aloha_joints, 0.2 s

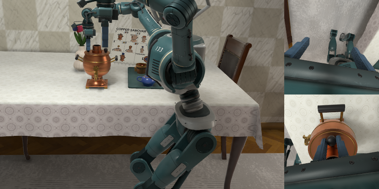R joints -33 131 11 70 -48 79 -19, 468 -524 1025, 0 -1 -100, 18 -98 1, 25. L joints -13 144 46 95 145 -101 40, 352 224 1230, 0 0 -100, 0 -100 0, 110. Torso joints 341. Base. Camera 335 1353 1466, -11 -92 -37, -99 10 5
[-0.223, 2.506, 0.803, 1.659, 2.532, -1.764, 0.697, 1.00, -0.569, 2.278, 0.191, 1.214, -0.846, 1.377, -0.330, 0.22, 0.341, 0.000, 0.000, 0.000]

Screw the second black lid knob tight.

[-0.222, 2.504, 0.803, 1.660, 2.532, -1.764, 0.697, 1.00, -0.562, 2.310, 0.141, 1.210, -0.795, 1.358, -0.048, 0.20, 0.341, 0.000, 0.000, 0.000]
